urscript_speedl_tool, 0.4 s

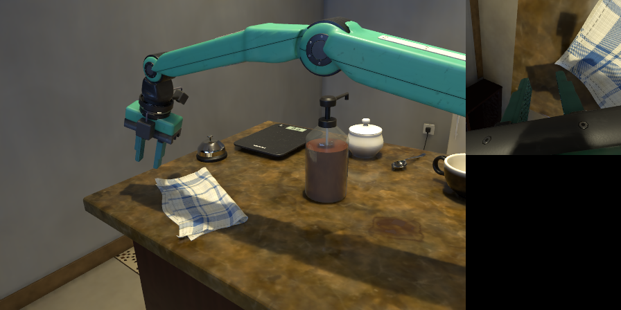R -210 316 796, -29 94 19, 90 33 -27, 34. Camera 1386, -2 37 93, 100 7 0

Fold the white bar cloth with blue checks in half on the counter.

speedl(in_tool([-0.010, 0.013, -0.012, -0.03, -0.02, -0.14]), a=5)
rq_move(185)
